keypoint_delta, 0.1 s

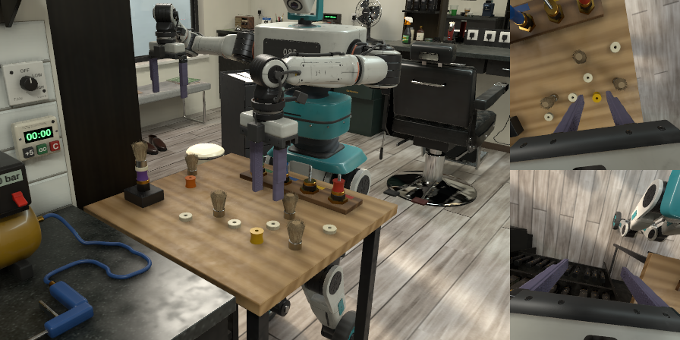R -295 362 1636, 0 100 0, 80 0 -61, 128. L 29 427 953, 1 100 1, 68 0 -74, 54. Base. Camera 542, 0 37 93, 100 0 0

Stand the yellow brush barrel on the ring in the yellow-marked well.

R500500500 L478522482500499496500501496
